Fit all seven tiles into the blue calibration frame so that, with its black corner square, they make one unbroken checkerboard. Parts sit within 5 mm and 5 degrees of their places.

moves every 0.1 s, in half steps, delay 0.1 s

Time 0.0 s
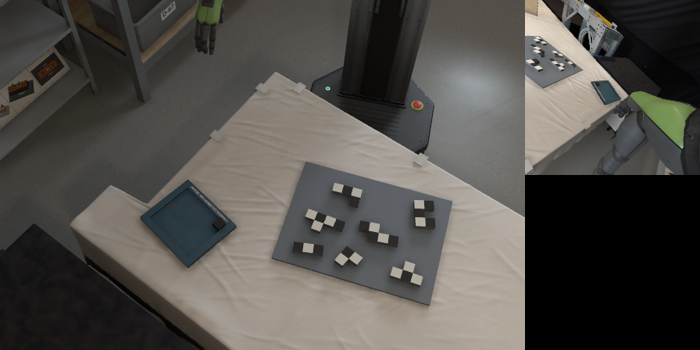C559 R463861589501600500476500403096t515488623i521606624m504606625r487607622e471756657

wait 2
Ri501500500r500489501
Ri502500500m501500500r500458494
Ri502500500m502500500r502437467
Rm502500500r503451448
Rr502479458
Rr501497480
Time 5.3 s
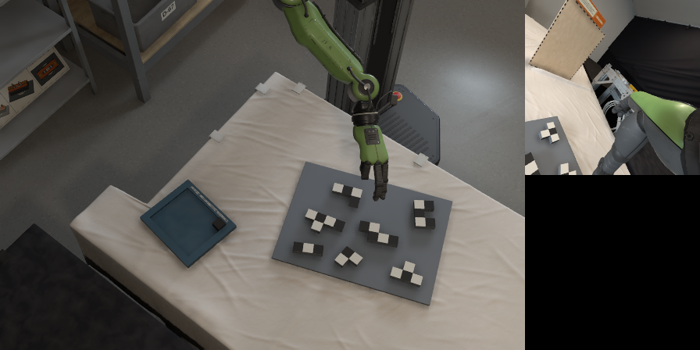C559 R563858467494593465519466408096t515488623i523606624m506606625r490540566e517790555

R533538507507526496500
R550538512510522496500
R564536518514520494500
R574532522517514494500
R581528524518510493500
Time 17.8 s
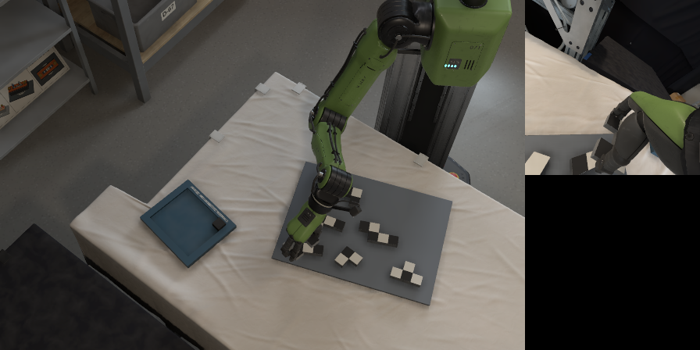C559 R524911450500600499424499435079t515501625i523596627m506594625r490542556e543891534

hold
hold
hold
hold
hold
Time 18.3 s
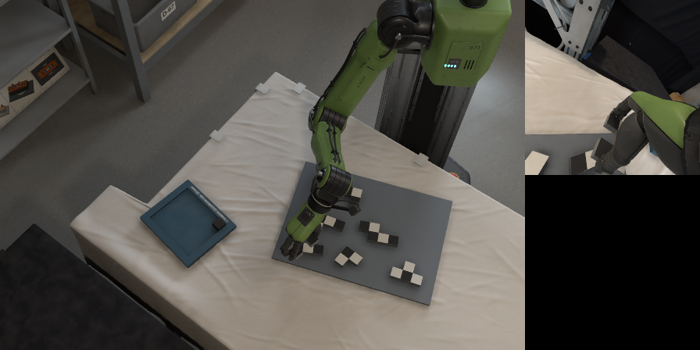C559 R524911451500600499424499436079t515501625i523596627m506594625r490542556e543891535

B504500500
B510500500
B512500501
B508500503
hold
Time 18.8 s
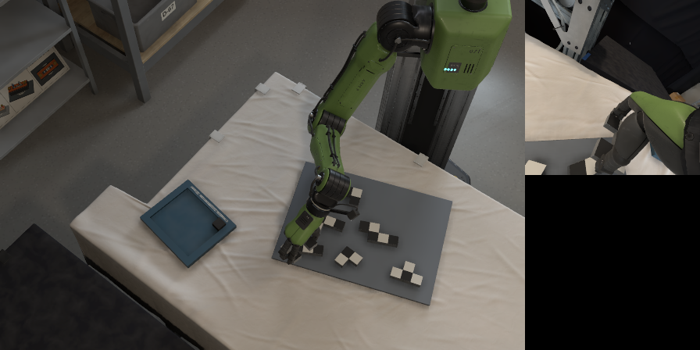C559 R523911447500600500423499436079t515501625i523596627m506594625r490542556e543891532

hold
hold
hold
hold
hold
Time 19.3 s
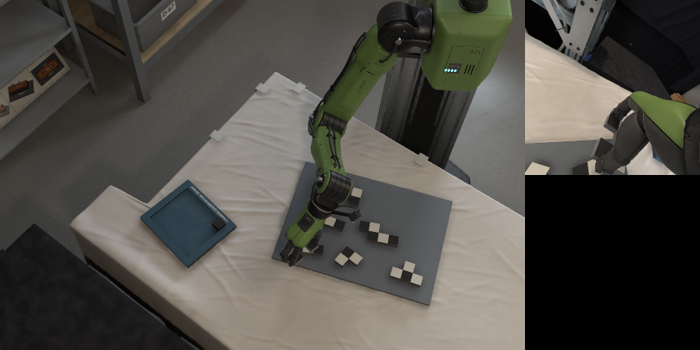C559 R524911447500600499424499435079t515501625i523596627m506594625r490542556e543891531

hold
R492502500500504500500 B500500500
R482506499501510499500
R467510499503518497500
R456514502503522497500
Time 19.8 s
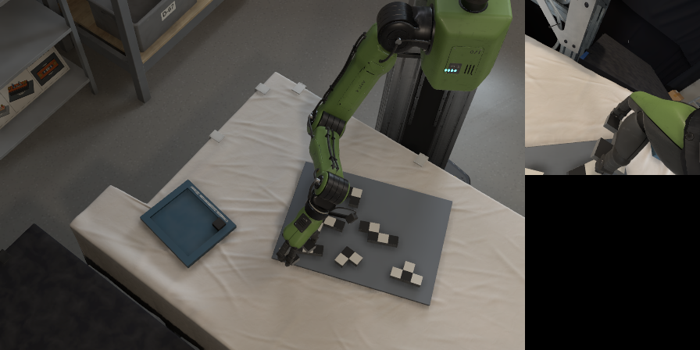C559 R521912447501600500421500439079t515501625i523596627m506594625r490542556e542891531

R446514503503526497500
R441514506503530497500
R439512507503532497500
R439510510501530499500
R441508514503530500500
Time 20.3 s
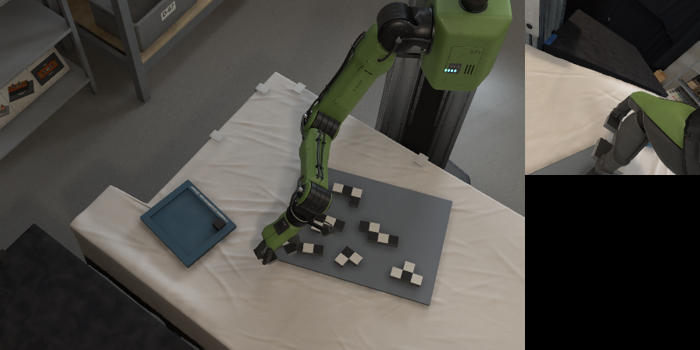C559 R507916448504600502408504461079t515501625i523596627m506594625r490542556e538887527

R441508517503532500500
R442506519501532499500
R442504519500532500500
R442502522501530501500
R442502524501530501500
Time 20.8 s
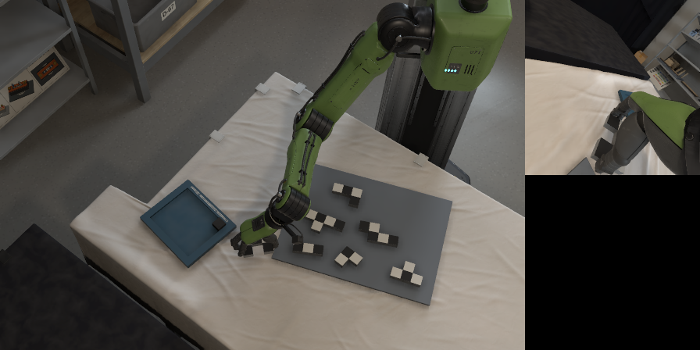C559 R493918452505600502401506489079t515501625i523596627m506594625r490542556e533882525

R444500526501532501500
R445500527500532503500
R448500530500532503500
R449500531500532503500
R451498533500530503500
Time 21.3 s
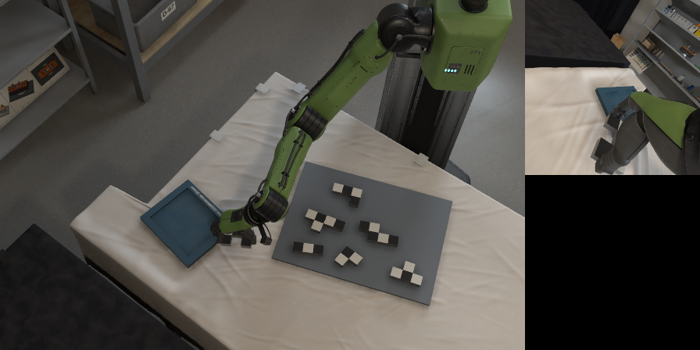C559 R479919459505600501402505517079t515501625i523596627m506594625r490542556e528876523

R449496534500530503500
R452494537500532503500
R454494538500532503500
R456494538500530503500
R459496541500530503500
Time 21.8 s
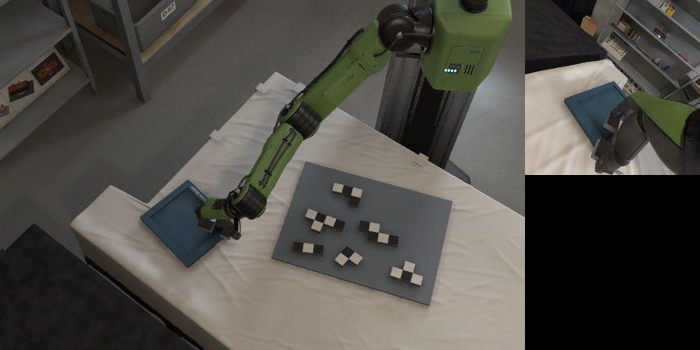C559 R466918468503600500410503544079t515501625i523596627m506594625r490542556e523871521

R461494543500532506500
R462492544500532506500
R466492540499528504500
R471492536500524503500
R480496528500518503500
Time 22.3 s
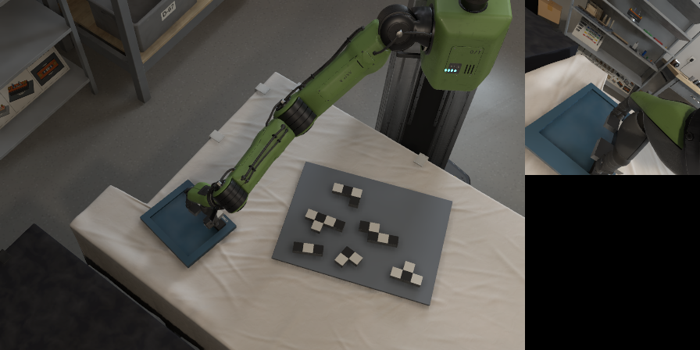C559 R457917478499600499425500567079t515501625i523596627m506594625r490542556e520866520

R486496520500514503500
R493496513
hold
R501500501
R501500499500500500500
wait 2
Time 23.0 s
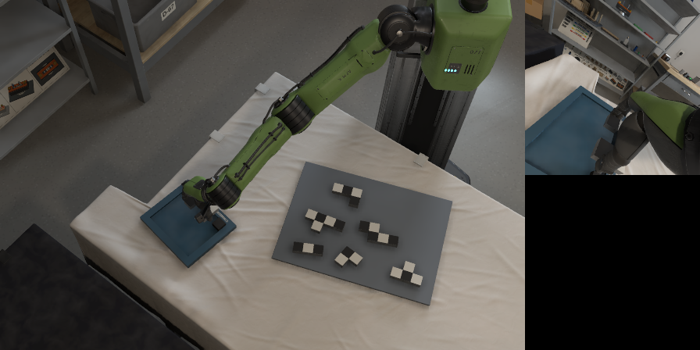C559 R454916482498600499431499573079t515501625i523596627m506594625r490542556e518864520

B503500500
Rt501521500i499497501m500487500r500501500 B506500500
R500500500 B506500501
hold
hold
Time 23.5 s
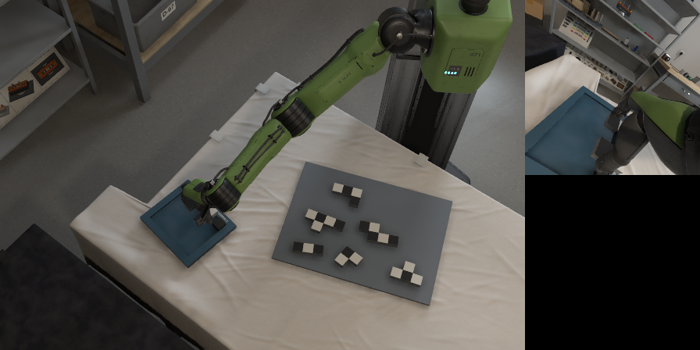C559 R454916479498600499431499573079t516501625i523597627m506594626r490543556e518864519

hold
hold
hold
hold
R500504500e500506500
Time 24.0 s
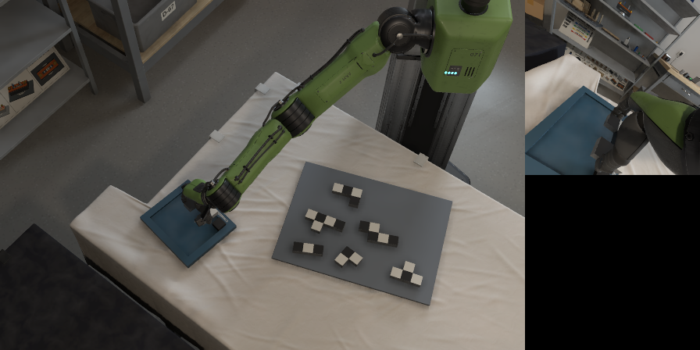C559 R454916480498600499431499573079t516502625i523597627m506594626r490543556e518864518

R501516501t500519500i500495501m500485499e500518500
R500526500e500528500
R500526500e500526500
Re500514500
hold
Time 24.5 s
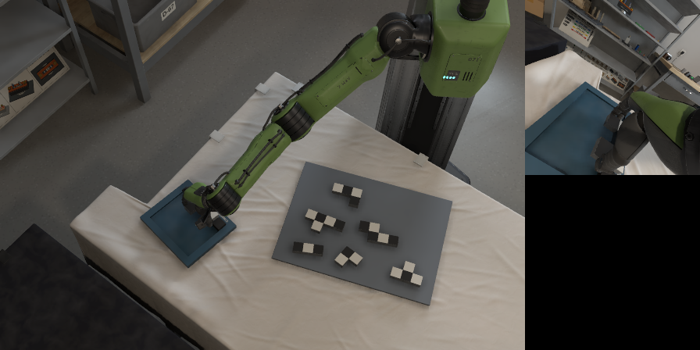C559 R454921480498600499431499573079t516501625i523596627m506594626r490543556e518868518

hold
Rt499519500i501495501
hold
R501502499
R500504500
R499506501
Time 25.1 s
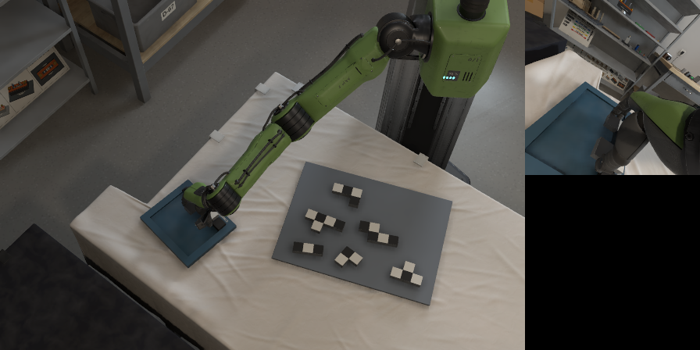C559 R454921480498600499431499573079t516501625i524596627m506594626r490543556e518869518

R494508503
R494508503
hold
R500500500500500500500
hold
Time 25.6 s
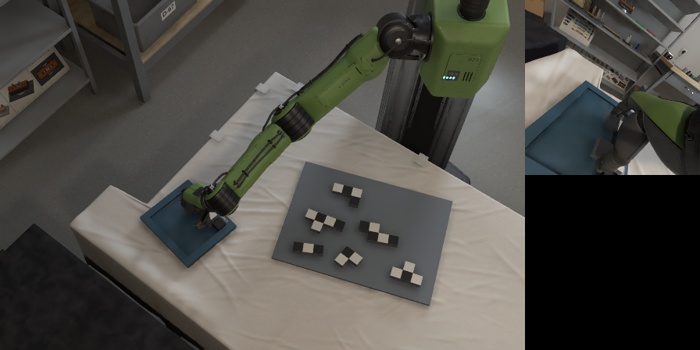C559 R453923480498600499431500573079t516501625i524596627m506594626r490543556e518869518

hold
R500504500
R500512500e500512500
R500518500e500522500
R500514500e500518500
hold
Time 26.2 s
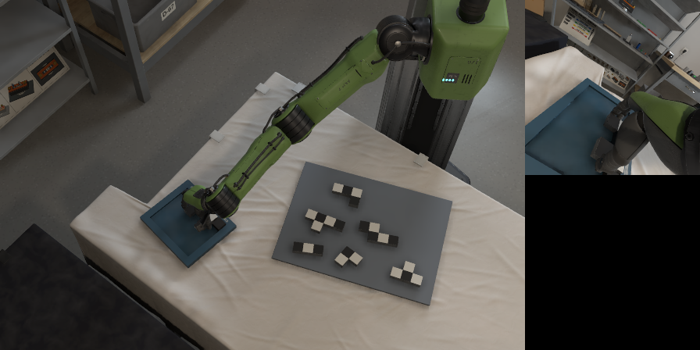C559 R453926480498600499431500573079t516501625i524596627m506594626r490543556e518871518

hold
R501500501
hold
hold
R503502500500502500500
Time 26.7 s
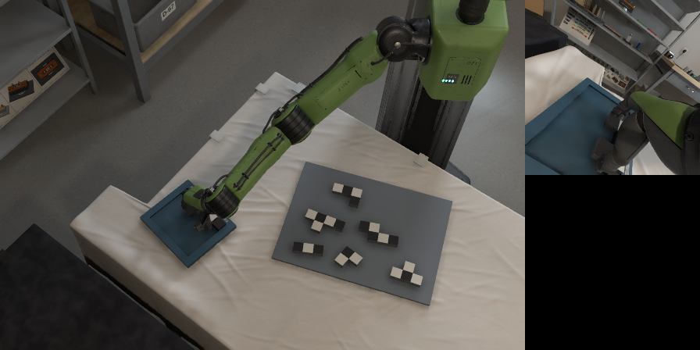C559 R453926480498600499431500573079t516501625i524596627m506594626r490543556e518872518

R506502500
R506504500
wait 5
R500500500
hold
hold
hold
R503500500
hold
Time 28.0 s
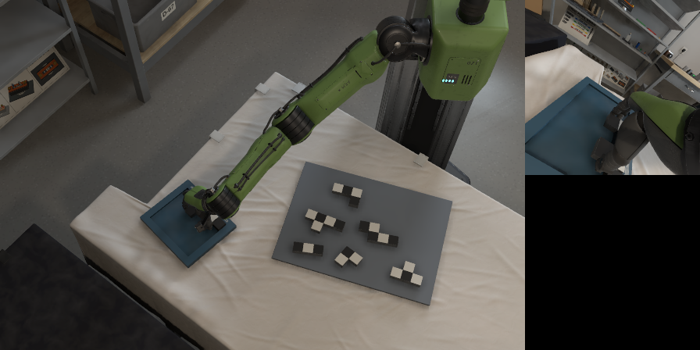C559 R453926480498600499432500573079t516501625i524596627m506594626r490543556e518872518

R501500499
R501500499
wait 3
Rt500510500i499498500m500493500
Rt500501500i500499500m500499500
Rt500499500i500502500m500501500
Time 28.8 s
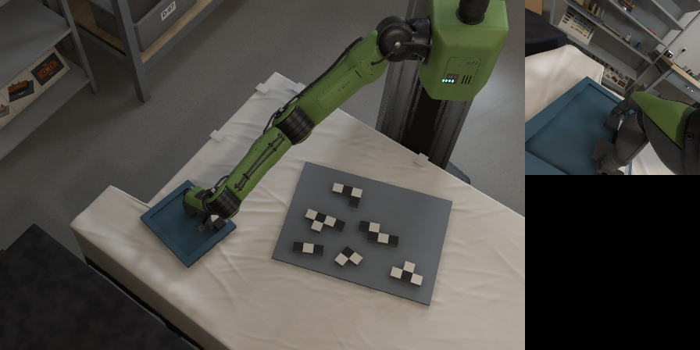C559 R454926480498600499432500573080t516501625i524596627m506595626r490543556e518872518

Rt500498500i500503499m500503500
Rt500497500m500504500
Ri500501500m500503500
Rt500495500i500502500m500504500r500499503
Rr500498506
Rt500497500r500497507
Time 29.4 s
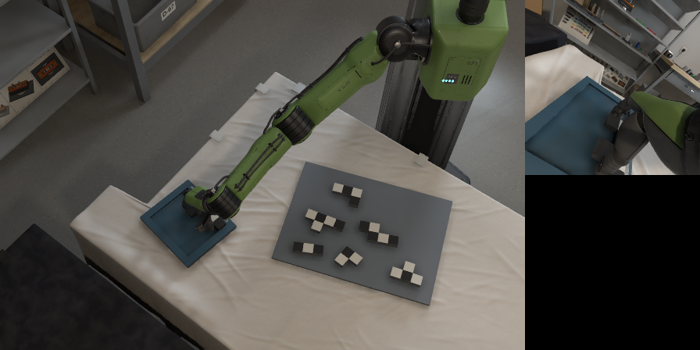C559 R454927480498600499432500573089t516496625i524600626m506600626r490543557e518872518

Rt500498500i500501500r500498506
Rr500499504
hold
R500496500
R500490500r500500501
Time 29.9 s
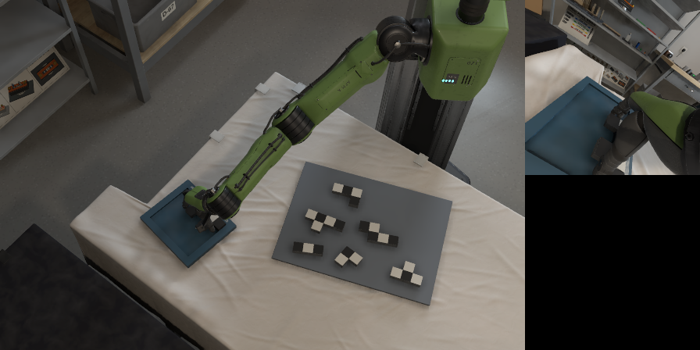C559 R454927480498600499432500573094t515492624i524600626m506602626r490540565e518872518

R500484500i500502499
R500478500
R500472500503502500500
R500464500
R500458500
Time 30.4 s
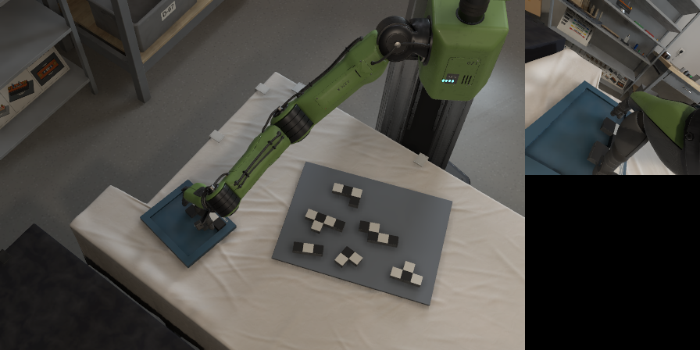C559 R454921480498600500432499574093t515492624i524598627m506602626r490540566e518871518

R500452500503500500500
R503452500
R504458499
R503472500
R500486500
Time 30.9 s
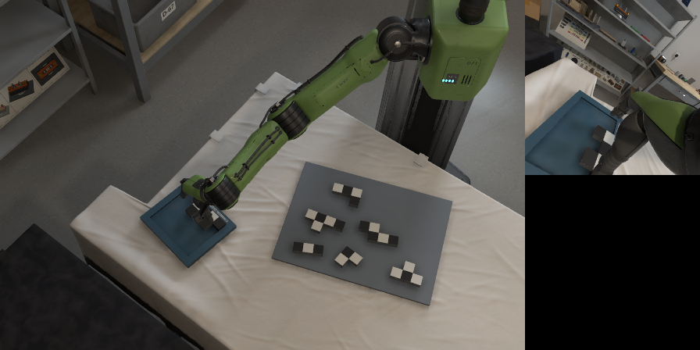C559 R454910480498600501432498574093t515492624i524598627m506602626r490540566e515868519

hold
hold
hold
B499500505
B496500520
R503500500 B492500538
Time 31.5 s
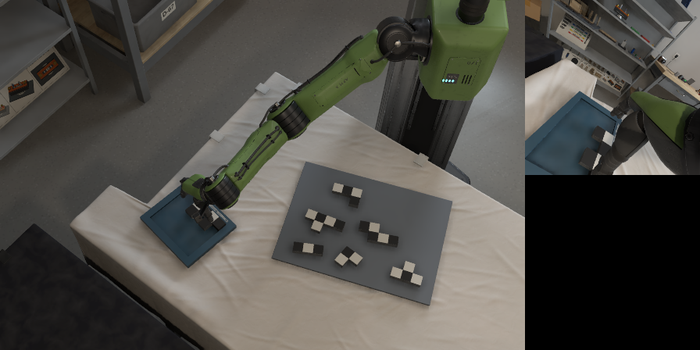C559 R454909479498600501432498573093t515492624i524598627m506602626r490540566e515868519

R506498497 B489500550
B489500551
B492500541
B496500522
R497502500
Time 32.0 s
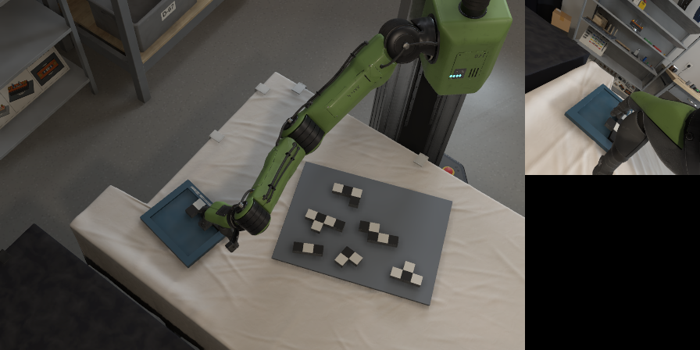C559 R471909457498600501421498562093t515492624i524598627m506602626r490540566e524868507

R496500501
hold
hold
hold
hold
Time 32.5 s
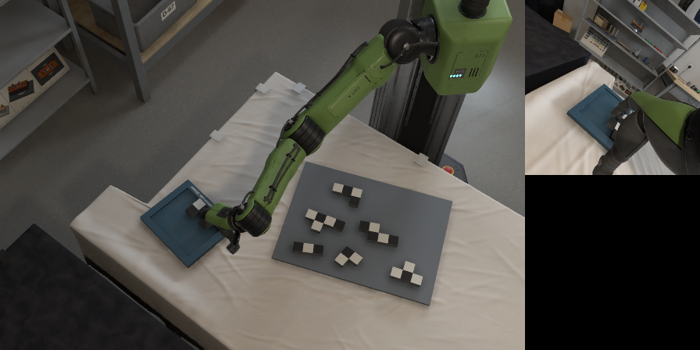C559 R471909457498600501421498562093t515492624i524598627m506602626r490540566e524868506

R500496500
R500486500e500486500
R500470500e500470500
R501454501e500458500
R501444501e497454500
R500448500e497454500
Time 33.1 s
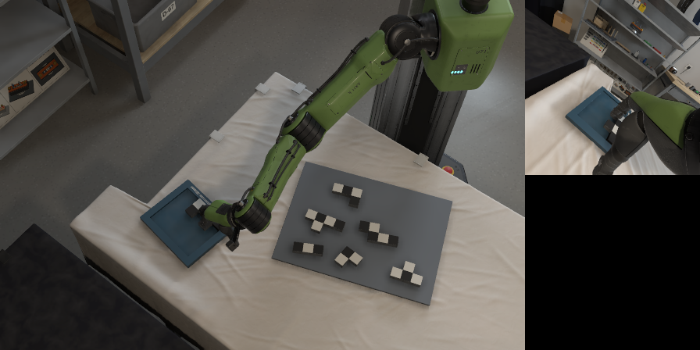C559 R470903457498600501421498562093t515492624i524598627m506602626r490540566e524862506

R500456500e500458500
R500462500e500460500
R501464501e500460500
R501472501e503462500
hold
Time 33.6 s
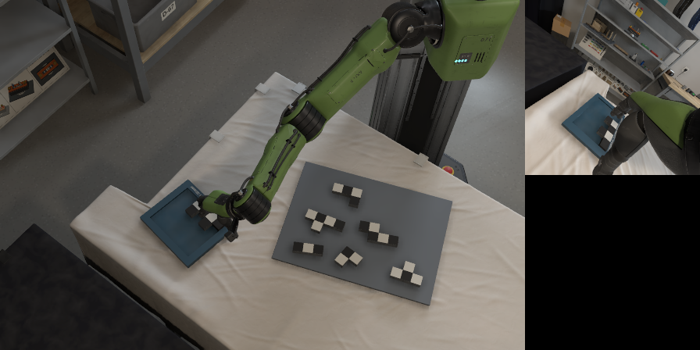C559 R470891457498600501421498562093t515492624i524598627m506602626r490540566e524851506

hold
hold
hold
R500496500
Rt500505500i500501499m500496500
